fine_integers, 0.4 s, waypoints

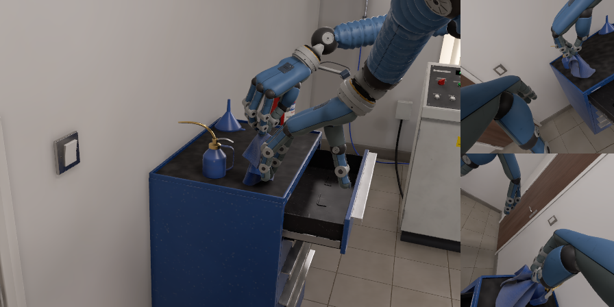R 779 -364 351, 29 -3 -96, 54 83 14, 0, tips 28 64 198, 38 87 201, 7 83 199, -22 81 194. L 592 -99 338, 0 0 -100, -100 0 0, 154, tips 26 17 196, 37 -167 198, 7 -168 200, -22 -169 194. Camera 411 1042 840, 30 -88 -37, -94 -33 4
77867,-36426,35147,8384,27278,819,0,2757,6450,19813,3836,8689,20082,713,8254,19919,-2206,8065,19377,59236,-9936,33845,-22198,22206,26,15360,2642,1729,19639,3711,-16706,19849,706,-16768,19956,-2207,-16856,19366

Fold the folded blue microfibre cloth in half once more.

77675,-29276,34667,3498,28059,1097,44,3080,9780,18472,3608,6502,19176,787,7475,19521,-2207,8062,19380,59210,-9945,33851,-22206,22219,59,15360,2642,1729,19639,3711,-16706,19849,706,-16768,19956,-2207,-16856,19366
